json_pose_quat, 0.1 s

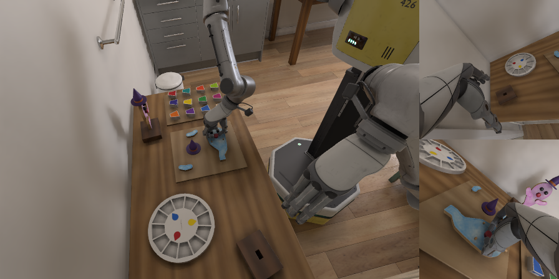R 605 -184 24, 0 1 -100, 96 -29 0, 7, tips 17 35 122, 19 68 123, 7 48 69, -11 46 62. L 631 239 277, 0 0 -100, -100 0 0, 104, tips 9 10 133, 25 -112 135, 6 -113 135, -11 -113 131. Camera 886 307 689, -29 -57 -77, -85 52 -7
{"right": {"position": [0.605, -0.184, 0.024], "rotation": [0.001, -0.802, -0.598, -0.003], "gripper": 0.007, "thumb": [0.017, 0.035, 0.122], "index": [0.019, 0.068, 0.123], "middle": [0.007, 0.048, 0.069], "ring": [-0.011, 0.046, 0.062]}, "left": {"position": [0.631, 0.239, 0.277], "rotation": [0.000, 0.707, -0.707, -0.001], "gripper": 0.104, "thumb": [0.009, 0.010, 0.133], "index": [0.025, -0.112, 0.135], "middle": [0.006, -0.113, 0.135], "ring": [-0.011, -0.113, 0.131]}}

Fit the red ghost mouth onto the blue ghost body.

{"right": {"position": [0.605, -0.184, 0.023], "gripper": 0.011, "thumb": [0.017, 0.033, 0.122], "index": [0.019, 0.070, 0.123]}}
